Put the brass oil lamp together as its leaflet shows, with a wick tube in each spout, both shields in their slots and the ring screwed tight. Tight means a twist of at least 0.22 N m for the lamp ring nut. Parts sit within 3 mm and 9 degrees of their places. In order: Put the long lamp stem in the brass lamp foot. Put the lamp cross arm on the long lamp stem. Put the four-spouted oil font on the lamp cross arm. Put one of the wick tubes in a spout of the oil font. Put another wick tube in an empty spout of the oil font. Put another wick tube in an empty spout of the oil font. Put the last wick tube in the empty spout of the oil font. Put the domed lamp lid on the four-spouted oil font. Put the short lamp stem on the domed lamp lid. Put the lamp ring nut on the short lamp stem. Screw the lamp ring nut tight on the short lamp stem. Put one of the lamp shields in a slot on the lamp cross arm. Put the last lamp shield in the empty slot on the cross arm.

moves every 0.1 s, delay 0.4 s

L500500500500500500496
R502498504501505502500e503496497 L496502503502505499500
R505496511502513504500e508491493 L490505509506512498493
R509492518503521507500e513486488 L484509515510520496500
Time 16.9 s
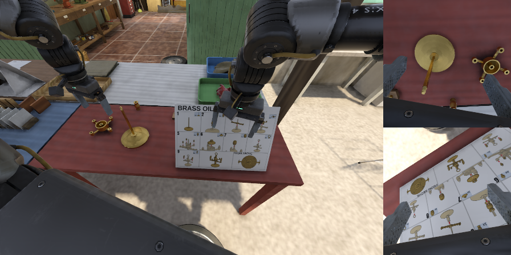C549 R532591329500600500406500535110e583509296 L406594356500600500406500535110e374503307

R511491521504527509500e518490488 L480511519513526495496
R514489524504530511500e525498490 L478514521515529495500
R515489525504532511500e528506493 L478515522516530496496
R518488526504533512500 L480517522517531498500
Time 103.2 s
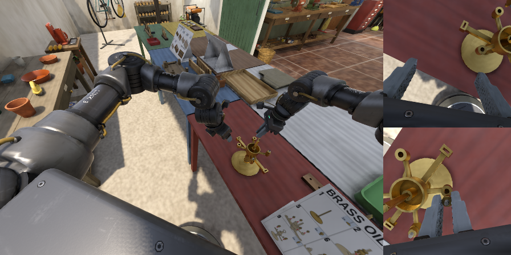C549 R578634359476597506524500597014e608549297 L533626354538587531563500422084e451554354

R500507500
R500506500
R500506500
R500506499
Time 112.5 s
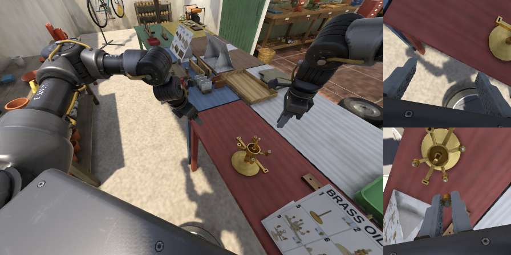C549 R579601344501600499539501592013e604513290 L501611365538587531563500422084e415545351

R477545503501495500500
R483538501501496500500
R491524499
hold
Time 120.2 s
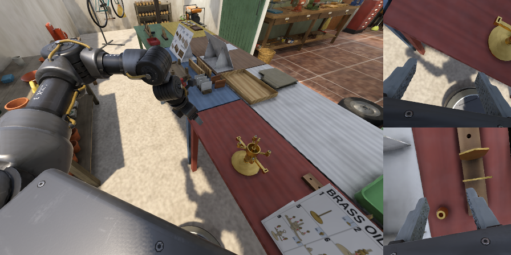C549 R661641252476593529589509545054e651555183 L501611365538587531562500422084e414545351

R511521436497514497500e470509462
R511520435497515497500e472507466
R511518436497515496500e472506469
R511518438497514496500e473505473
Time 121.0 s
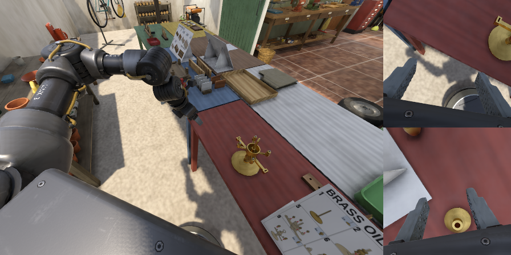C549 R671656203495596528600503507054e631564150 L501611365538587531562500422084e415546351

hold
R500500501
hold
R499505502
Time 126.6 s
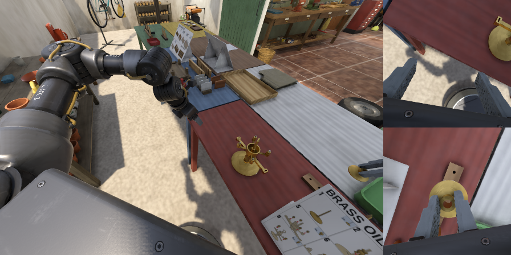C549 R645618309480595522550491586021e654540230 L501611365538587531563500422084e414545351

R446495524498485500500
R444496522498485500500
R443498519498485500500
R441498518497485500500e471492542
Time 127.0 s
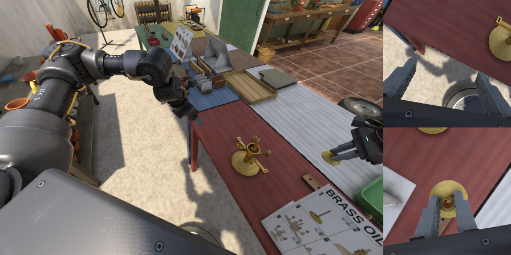C549 R628615320477596517535492593021e649536247 L501612365538587531563500422084e415546351

R443500515497485500500e469493541
R445501514497486500500e468495538
R449502511498487500500
R454503509498489500500
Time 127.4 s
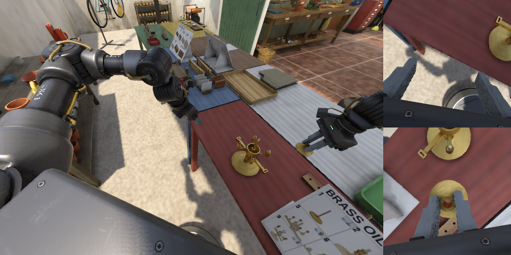C549 R604614329474596508513495599021e640533263 L501612365538587531563500422084e415545351

R466501506499492500500
R483501503
R496499501500499500500
R501499499
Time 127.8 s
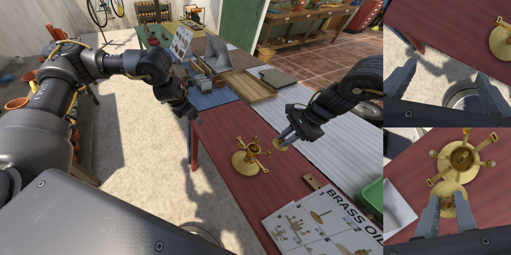C549 R584614334474597499494499600021e629531278 L501611365538587531563500422084e415545351

R501499499
hold
hold
R499499500
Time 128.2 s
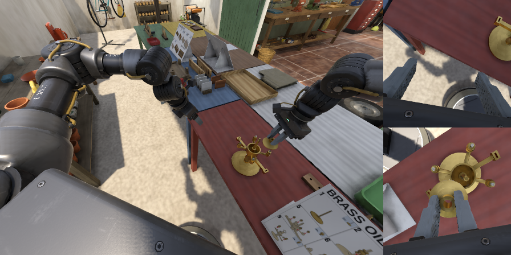C549 R577615336474597497489500599021e623531284 L501611365538587531562500422084e415545351

R499499500
hold
hold
R493499509
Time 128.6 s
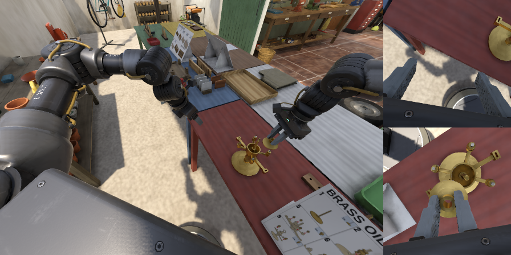C549 R577615335474597497489500599021e623531284 L501611365538587531563500422084e415545351

R485498519
R481500523
R483502520
R490502512
hold
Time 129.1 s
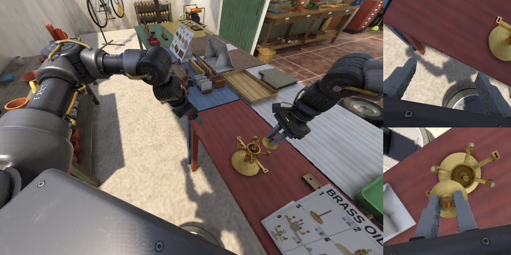C549 R576615337474597497489500599021e621531285 L501611365538587531563500422084e414545351

hold
hold
hold
hold
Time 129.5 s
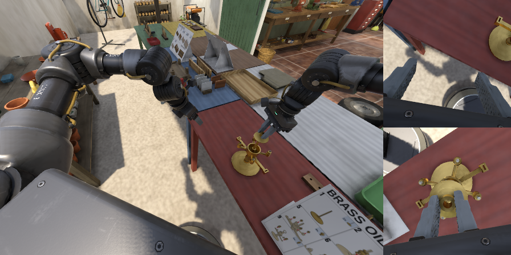C549 R570615344474597497489501599021e614532291 L501611365538587531563500422084e415545350

hold
R498501500
R498502499
R498504499
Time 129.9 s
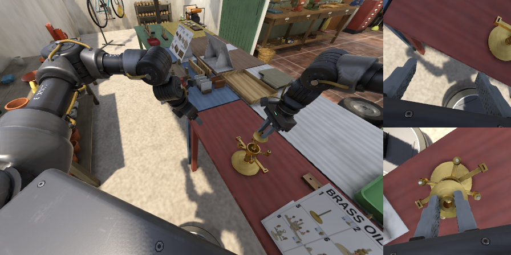C549 R570615344474597497489500599021e613532291 L501611365538587531563500422084e414545351

R499504499
R499505500
R499505500
R500505500
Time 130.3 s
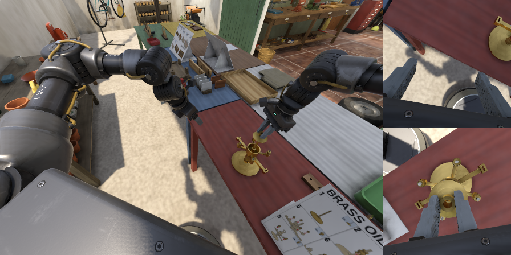C549 R569616344474597497489500599021e613532291 L501611365538587531563500422084e415545351

R500505500
R500505500
R499505500
R499504500
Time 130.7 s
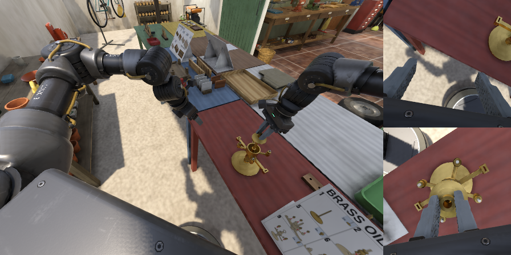C549 R569618344474597497489500599021e613534292 L501611365538587531563500422084e415545351

R500504500
R500504500
R500505501
R499505500
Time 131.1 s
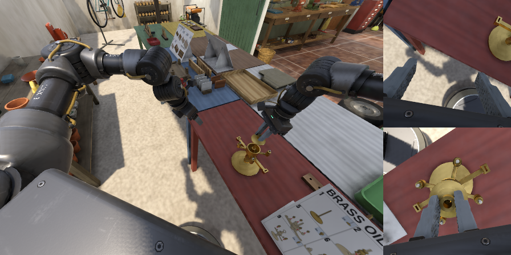C549 R569620344474597497489500599021e613535292 L501611365538587531563500422084e415545351

R499505500501500500500
hold
R499502501
hold
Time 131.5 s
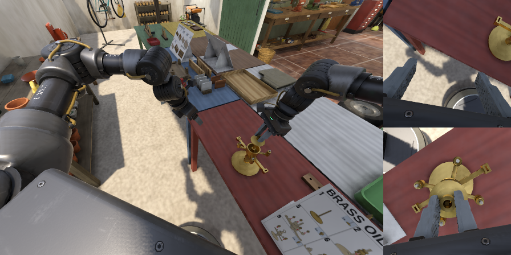C549 R569622344474597497489500599021e613536292 L501611365538587531563500422084e415545351

hold
R499512501
R499524501
R499529501
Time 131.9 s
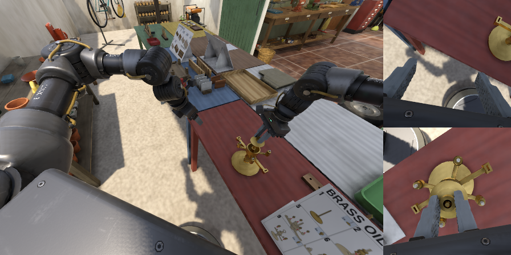C549 R569624344475597497489500599021e613537292 L501611365538587531563500422084e414545351

R499524500
R499517500
R499511501
R499505501
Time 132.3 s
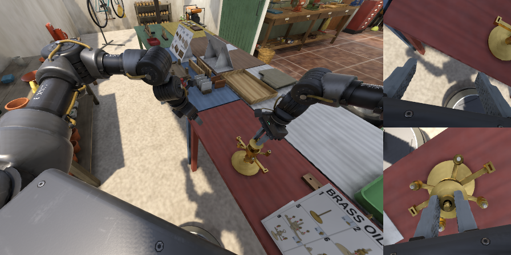C549 R569629344475597497489500599021e613540293 L501611365538587531563500422084e415545351

R499502501500500500524
hold
hold
hold
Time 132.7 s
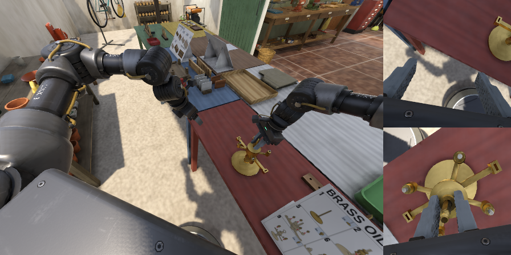C549 R569635344474597497489500599021e613545293 L501611365538587531563500422084e415545351

hold
R500500499
hold
hold
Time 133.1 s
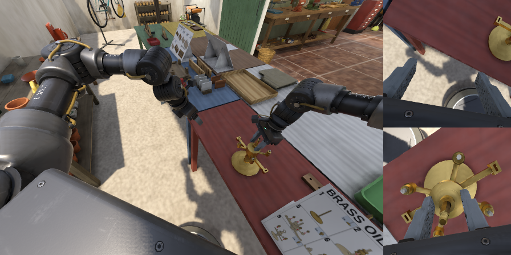C549 R569636344474597497489500599045e613545294 L501611365538587531563500422084e415545351

hold
R502487501
R505474501
R514469498500502500500
R524477491500504500500
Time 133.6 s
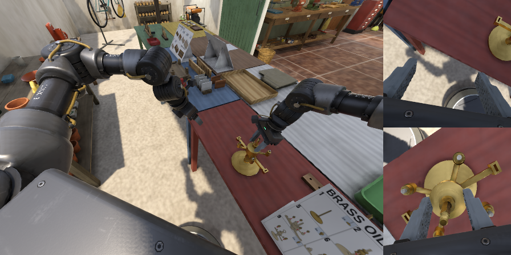C549 R569636344474597497489500599045e613545294 L501611365538587531563500422084e415545351

R537489484500506499500
R546499478500509499504
R553507473499512499500
R555510469499513500503
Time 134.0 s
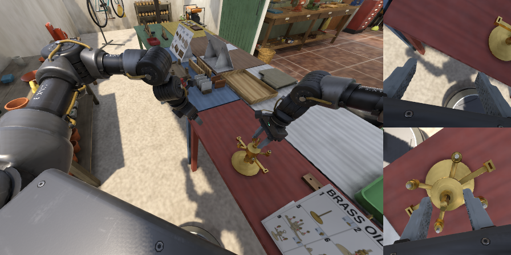C549 R571629344474597498490500599045e614540292 L501611365538587531563500422084e415545351

R555514466500514499500
R554516463500516499500
R552517460500518499500
R550517458499518499504e531508450
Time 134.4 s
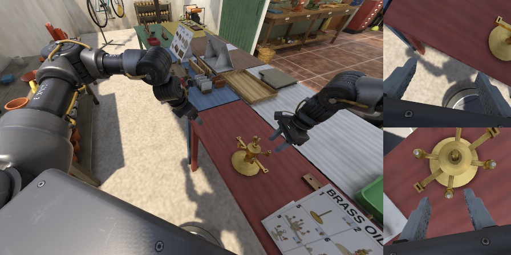C549 R588627337475597500501500600049e627539282 L501611365538587531562500422084e415545351

R547517456499519499500
R544517455499519498506
R541516454500520498500
R541514452500520499500
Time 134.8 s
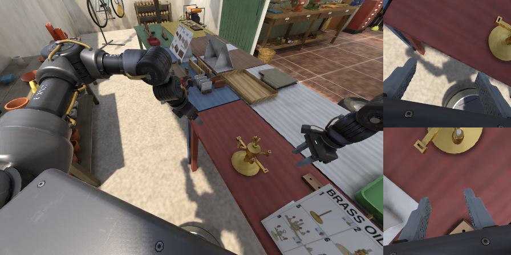C549 R608632323477597505522500598048e642543264 L501611365538587531562500422084e415545351

R538513449499520499500
R536513446499520499503
R533512444499519499500
R530511443499519499500
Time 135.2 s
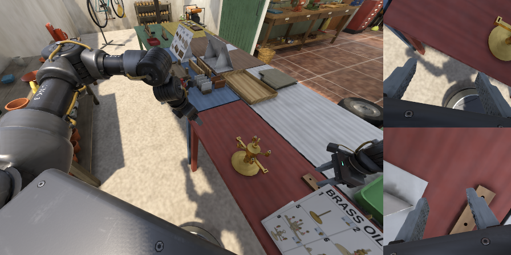C549 R626639306481598510546500589054e651547244 L501612365538587531562500422084e415545351

R526511442499518499500
R523512442499518499500
R521513440499517499500
R518514440499515499505
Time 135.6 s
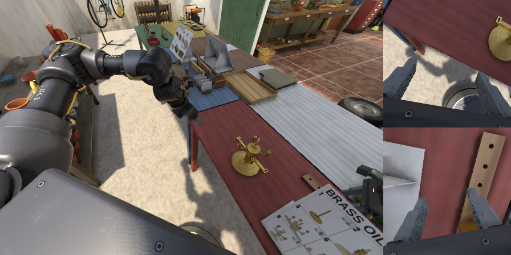C549 R640645286485598514568500574057e656551221 L501612365538587531562500422084e414545351

R516517439499514500500
R513520442499512500500
R512527452499511500497e488505468
R509531465499508499500
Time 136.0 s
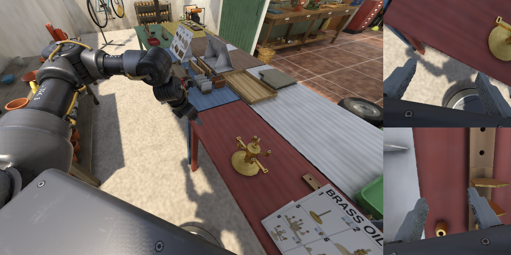C549 R650649264490598516583500555057e655554198 L501612365538587531562500422084e415545351

R505522482
R502509493500502500500
R500501500
hold
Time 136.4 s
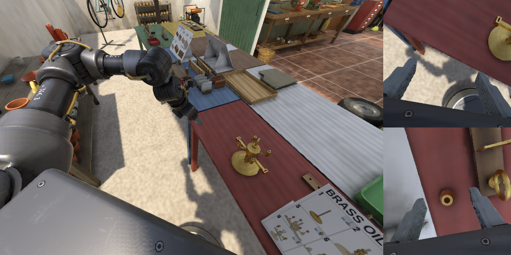C549 R656657242493598516592500540062e650555180 L501611365538587531563500422084e415545351

hold
hold
hold
hold
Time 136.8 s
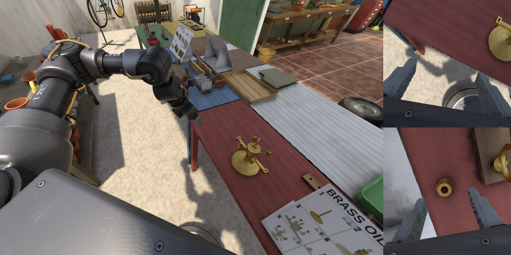C549 R657662237493598516593500536059e649555178 L501611365538587531563500422084e414545351

R498510502
R497521504
R497526504
R499522504
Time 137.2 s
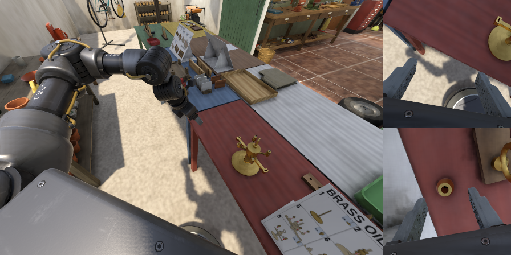C549 R657662237493598516593500536059e649556178 L501611365538587531563500422084e415545351

R499518502
R498514501
hold
R500503500
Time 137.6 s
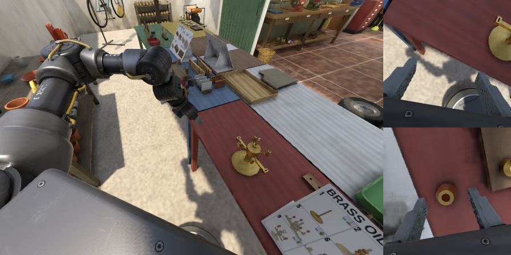C549 R656668238493598516593500536059e651556184 L501611365538587531563500422084e415545351

hold
R500500500
hold
R500499500499500500460
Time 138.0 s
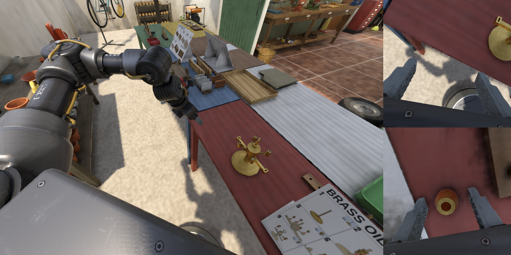C549 R656674239493598516593500536059e653558188 L501611365538587531563500422084e415545351

R500500500499500500460
R500500501500500500460
R500500500500500500460
R500500500500500500469
hold
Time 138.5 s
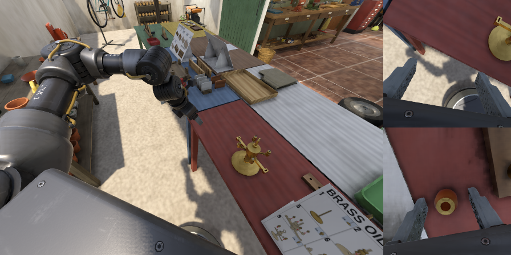C549 R656674239493598516593500536059e653558188 L501611365538587531563500422084e415545351

R499494501
R499483503
R499471509500499500500
R497464517501498500500
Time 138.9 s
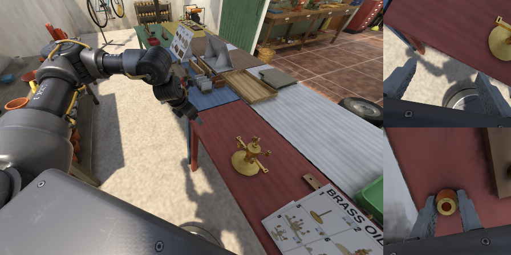C549 R656674239493599516593500536029e653558189 L501611365538587531563500422084e415545351

R495460529501496500500
R494460538501495501500
R494461546501494502500
R494464550501494502500
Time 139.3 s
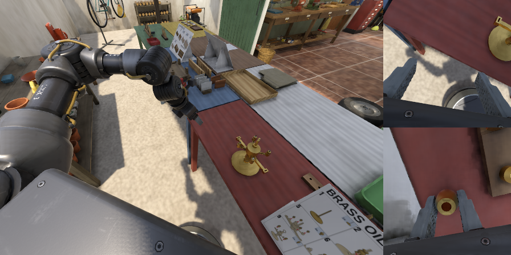C549 R656667241493598516593500537029e652557186 L501611365538587531563500422084e414545351

R492466552502494501500
R489467552502493501500
R485467551501493501500
R482467551501493501500
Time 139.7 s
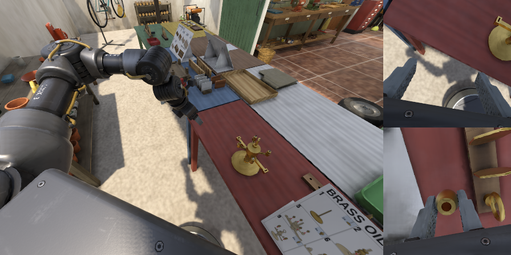C549 R654652256491598517590501543029e653555188 L501611365538587531563500422084e415545351

R479468552501493500500
R476471552501493500500
R472472551501493501500
R470474548501493501500e495485549
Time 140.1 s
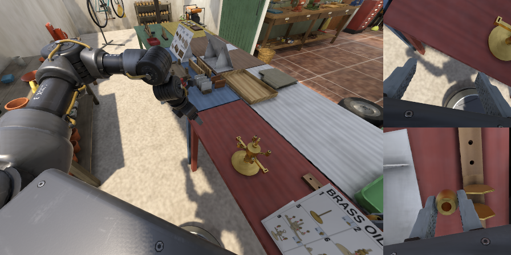C549 R649639275488598518586501551029e656553203 L501611365538587531563500422084e415545351

R468474547501493501500
R466475546501493500500
R463476544501493500500
R459478543500493500500e484481549
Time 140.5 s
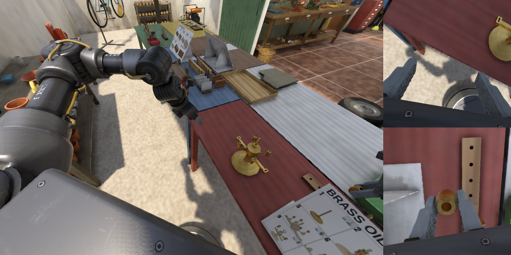C549 R639628295486597518581501559029e656549221 L501611365538587531563500422084e415545351

R457480540500493500500e480477549
R455482537500493499500e477478548
R452484534500493499500
R449488532499492499500
